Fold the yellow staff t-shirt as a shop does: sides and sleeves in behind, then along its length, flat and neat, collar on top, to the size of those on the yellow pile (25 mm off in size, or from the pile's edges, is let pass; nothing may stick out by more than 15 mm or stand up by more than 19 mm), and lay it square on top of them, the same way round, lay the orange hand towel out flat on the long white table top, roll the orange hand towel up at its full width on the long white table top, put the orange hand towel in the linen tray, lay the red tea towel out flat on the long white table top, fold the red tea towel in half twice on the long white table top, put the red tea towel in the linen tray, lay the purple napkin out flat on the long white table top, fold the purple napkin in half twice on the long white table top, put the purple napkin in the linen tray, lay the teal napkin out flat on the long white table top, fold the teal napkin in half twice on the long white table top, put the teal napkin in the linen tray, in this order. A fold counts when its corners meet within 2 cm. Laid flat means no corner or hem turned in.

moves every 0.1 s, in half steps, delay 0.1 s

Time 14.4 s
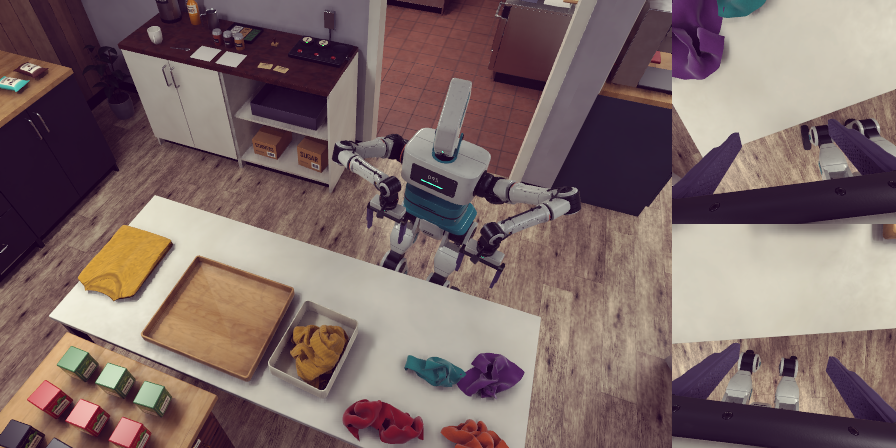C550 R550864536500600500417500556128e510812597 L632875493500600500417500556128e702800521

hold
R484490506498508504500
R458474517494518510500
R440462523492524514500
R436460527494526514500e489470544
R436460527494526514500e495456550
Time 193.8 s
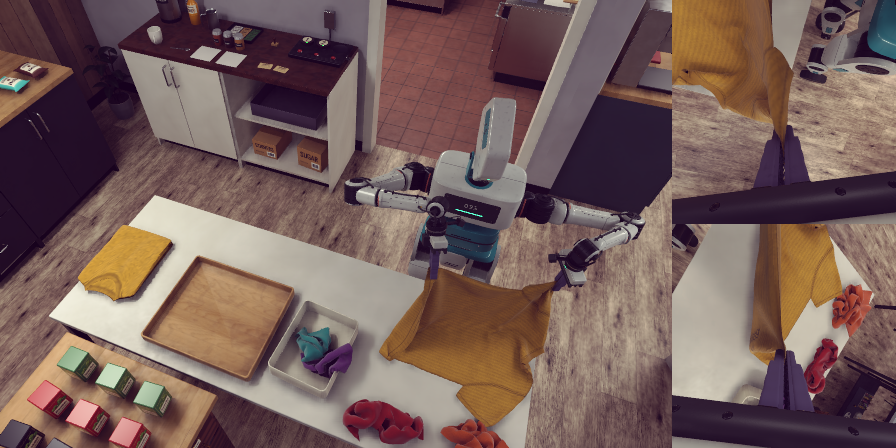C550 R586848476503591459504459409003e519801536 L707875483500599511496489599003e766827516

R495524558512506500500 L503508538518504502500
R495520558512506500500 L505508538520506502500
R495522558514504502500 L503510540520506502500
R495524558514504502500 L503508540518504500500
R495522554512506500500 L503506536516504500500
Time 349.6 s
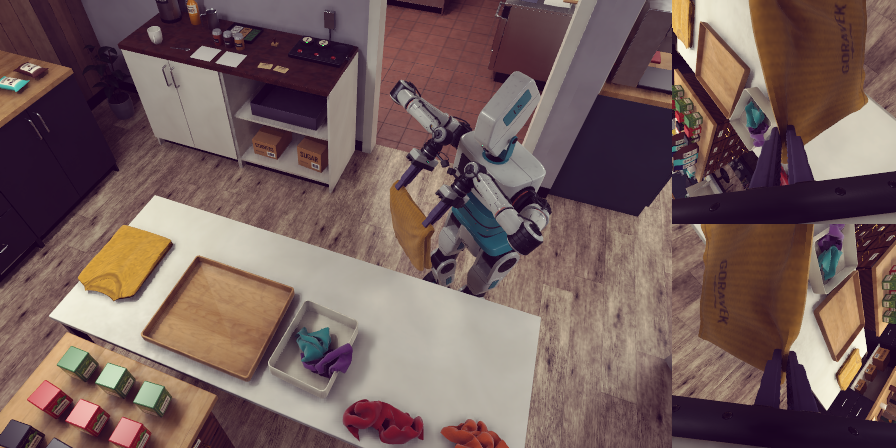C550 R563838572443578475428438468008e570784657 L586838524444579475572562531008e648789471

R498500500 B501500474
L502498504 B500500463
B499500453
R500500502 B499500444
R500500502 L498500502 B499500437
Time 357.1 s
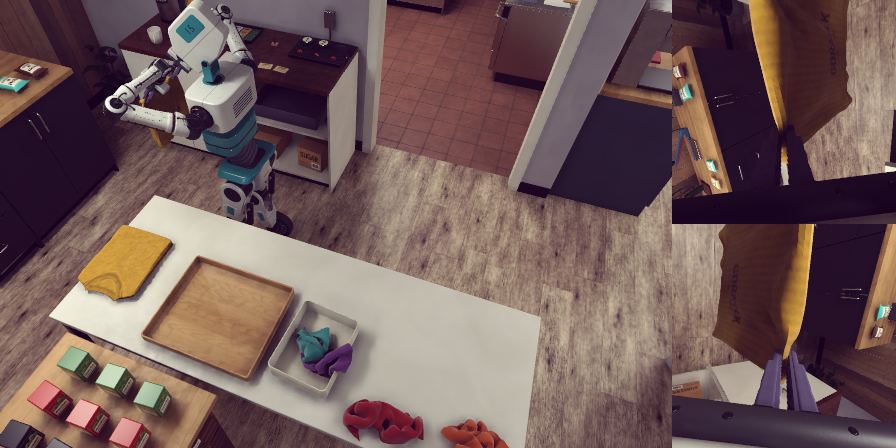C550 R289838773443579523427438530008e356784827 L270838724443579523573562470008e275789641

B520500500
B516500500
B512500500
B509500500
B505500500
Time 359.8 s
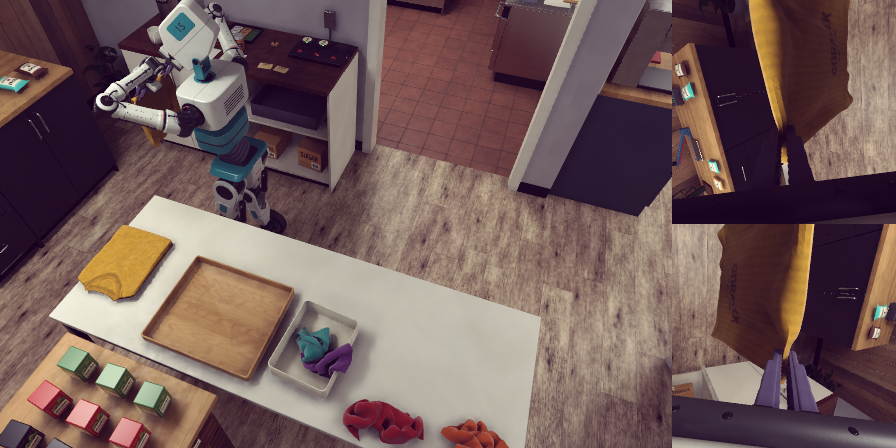C550 R280838776442578522427438529008e344784830 L262838726442579523573562471008e267789643

L500500498 B507500533
R498500498 B509500541
B511501549
B513501556
B514501562
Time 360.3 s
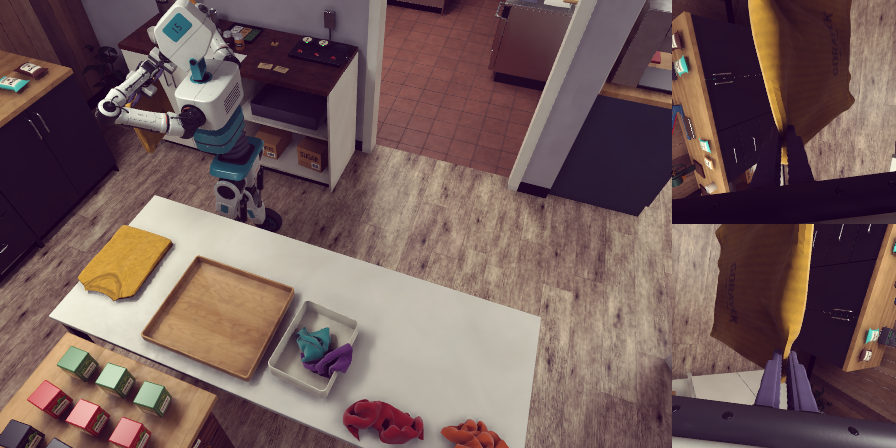C550 R266838763440579514423438517008e320784825 L256838711440579514576562482008e275789628

L500500498 B514501567
B515501571
B517501575
R500500498 B517501578
R498500498500498500500 L498500498500498500500 B517501580
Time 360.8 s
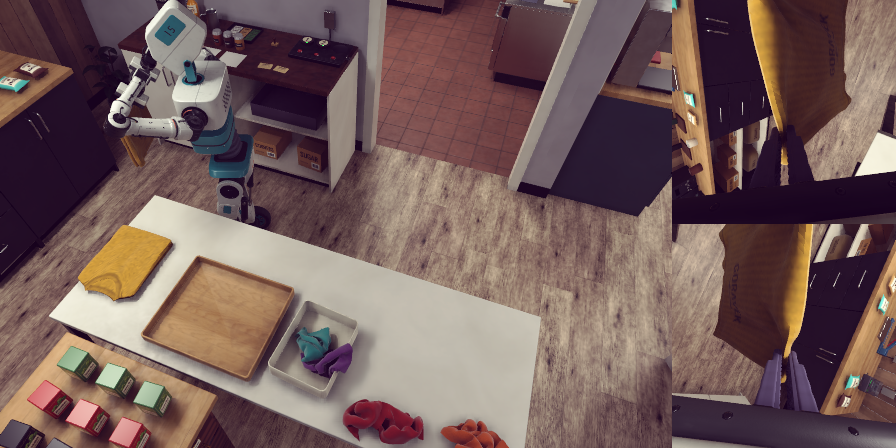C550 R248838735438579497422438496008e282784810 L252838683438579497579562503008e293789608

B518501581
B518501580
B517502578
B516502576
B516501573
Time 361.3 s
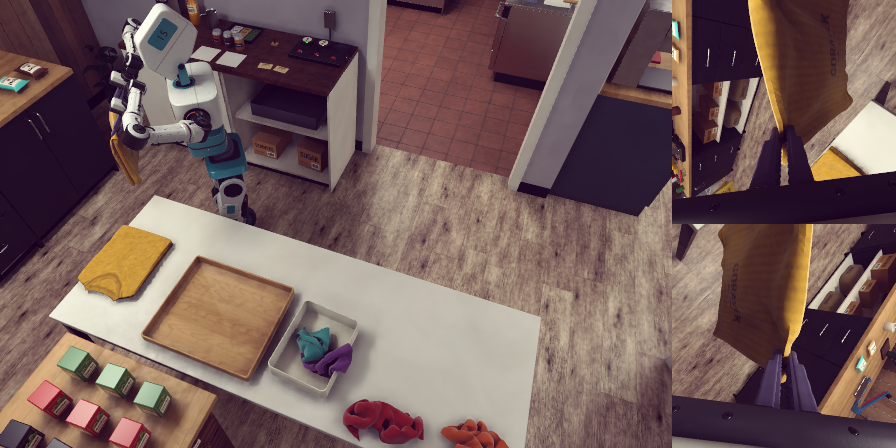C550 R236838700442579478426438472008e247784781 L257838651442579478574562527008e318789592

B515500569
R500500502 B514501563
L500500502 B513501557
B511501550
R500500502 B509500543
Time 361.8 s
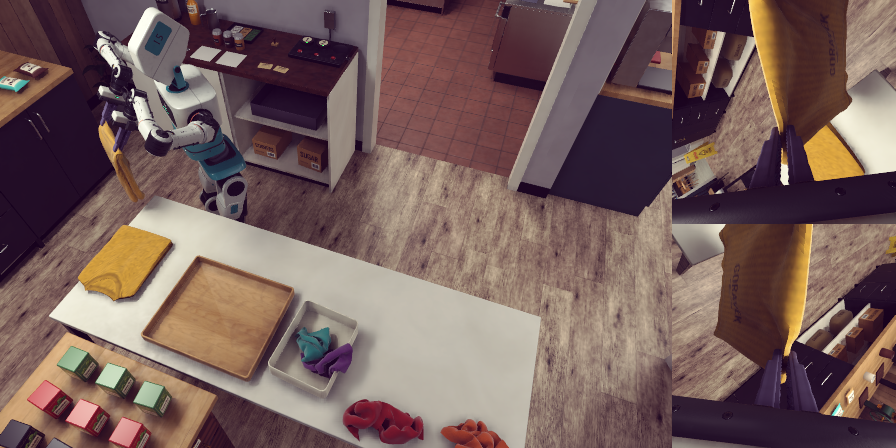C550 R236838670449579465435438455008e226784753 L267838627449579465565562544008e340789586

B507500535
L500498502 B506500527
R500498502 L498498502500500500500 B504500518
B502500509
hold
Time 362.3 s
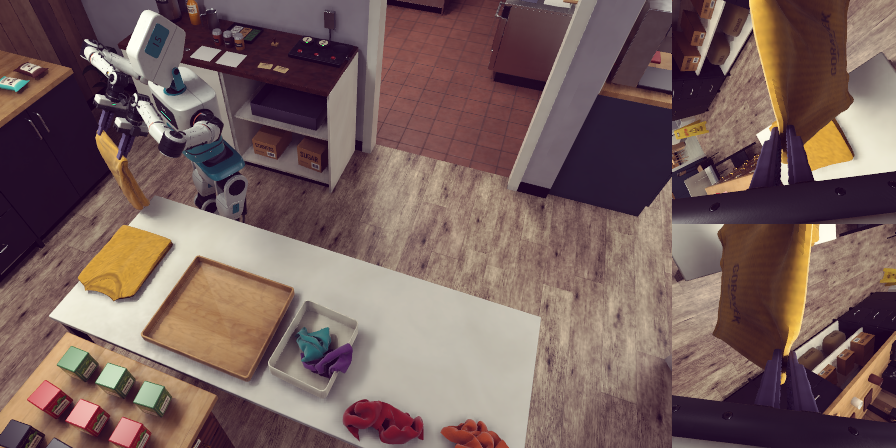C550 R238838658453579459441438448008e220784741 L273838618453579460560562551008e349789585

L500500502 B500500501
B501500503
B501500505
B502500506
B502500507
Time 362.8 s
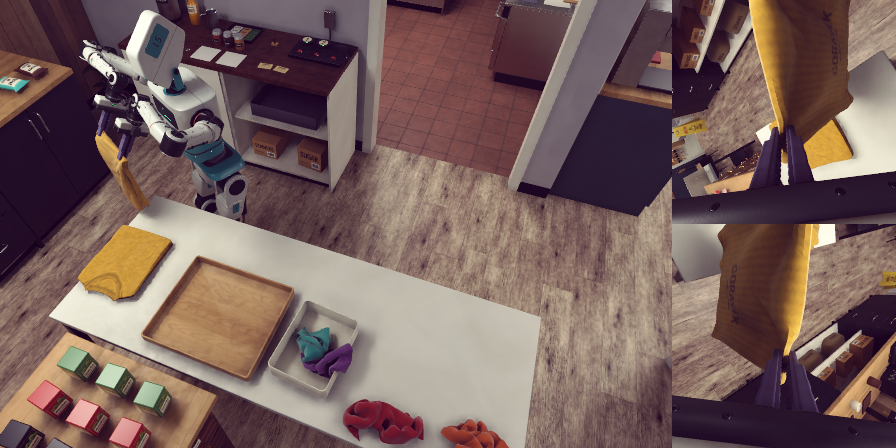C550 R238838656454579459441438448008e220784740 L274838618454579459559562552008e350789585

B502500509
B502500511
R500500500 B502500512
B503500512
B503500513
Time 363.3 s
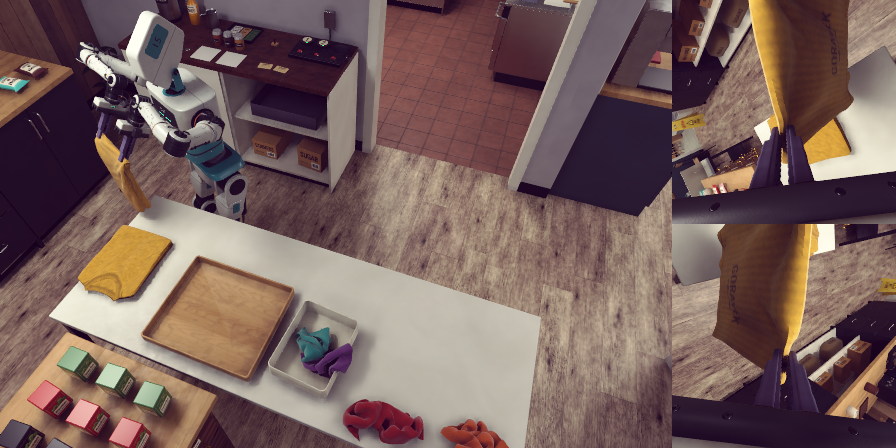C550 R239838652456579457443438446008e217784734 L277838615455579457557562554008e354789585

B503500514
B503500515
B504500516
B504500517
B504500517
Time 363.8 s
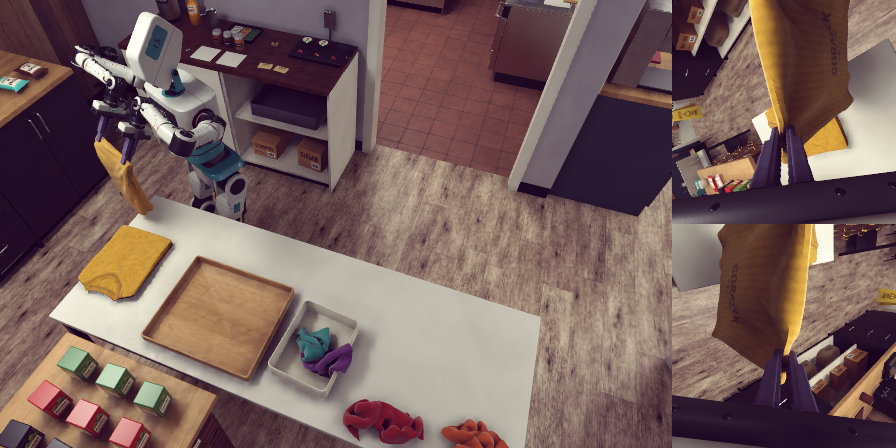C550 R241838645458579454446438442008e214784726 L280838610458579455554562557008e359789585

B504500517
B504500517
B503500517
B503500517
B504500517
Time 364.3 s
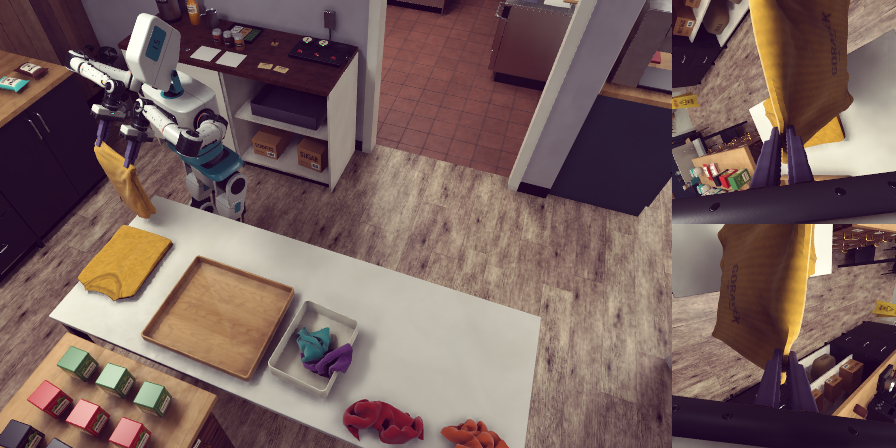C550 R244838638461579452450438439008e212784717 L285838605461579452550562560008e366789585

B504500517
B504500517
B503500516
B503500515
B503500514
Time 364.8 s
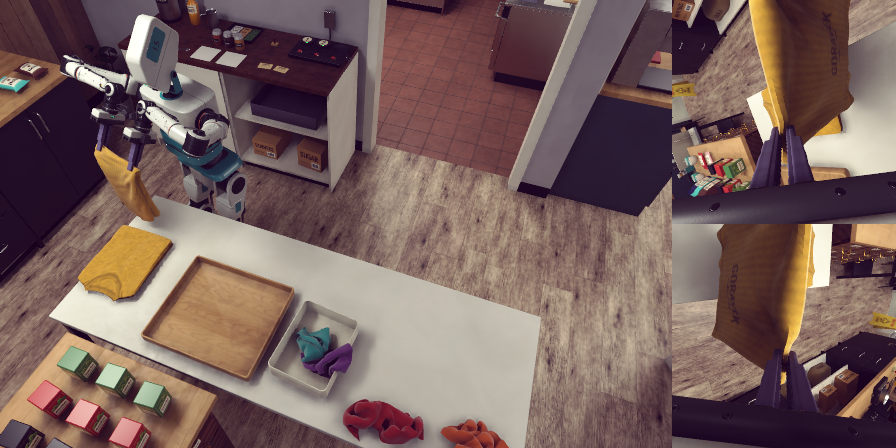C550 R247838631464579450454438436008e210784707 L290838601464579450546562564008e372789586

B503500513
B503500512
B503500511
B502500509
B501500508
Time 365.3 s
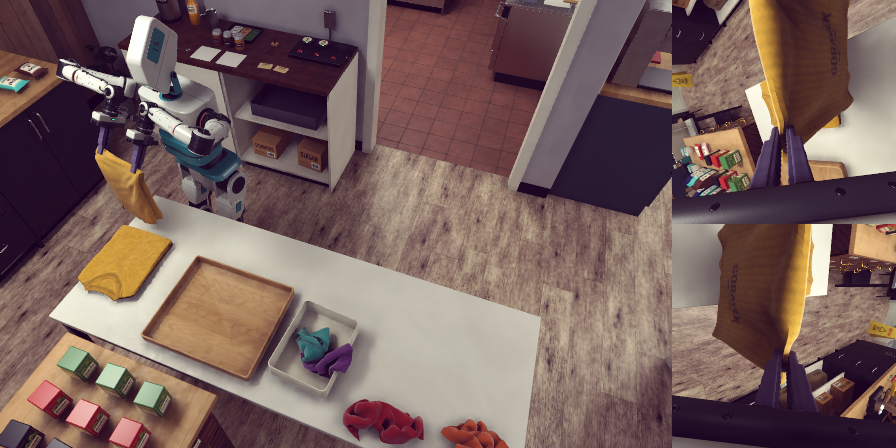C550 R249838625467579448457438434008e209784701 L294838598467579448543562566008e376789587

B501500507
B501500505
B501500504
hold
hold
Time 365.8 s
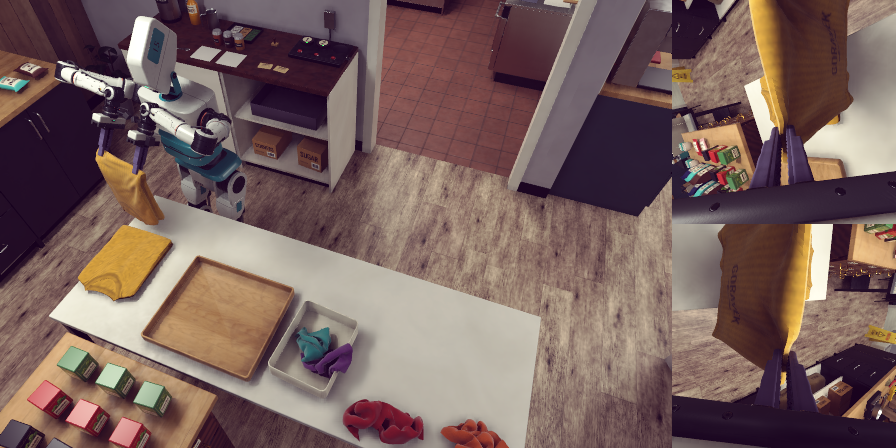C550 R250838623468579447459438433008e209784698 L296838597468579447542562567008e378789587

hold
hold
hold
hold
hold
hold
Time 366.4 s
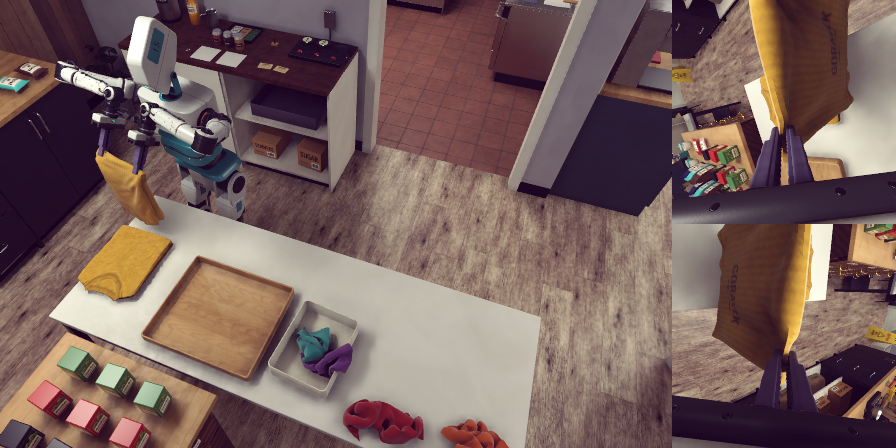C550 R250838623468579447459438433008e209784698 L296838597468579447542562567008e378789587

hold
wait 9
B500500505
B500500519
B500500537
R504500498 L504500498 B500500549
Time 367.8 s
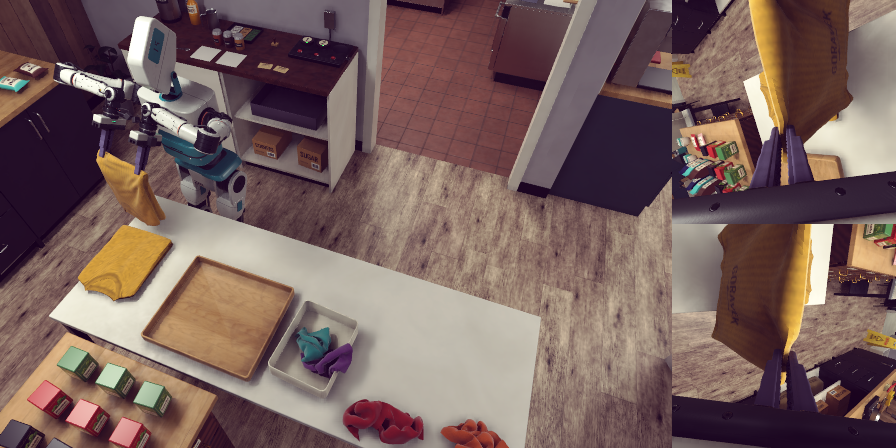C550 R255838619471579445463438431008e209784691 L302838595471579445538562569008e384789590

B500500551
B500500543
B500500527
hold
R496500502 L496500502
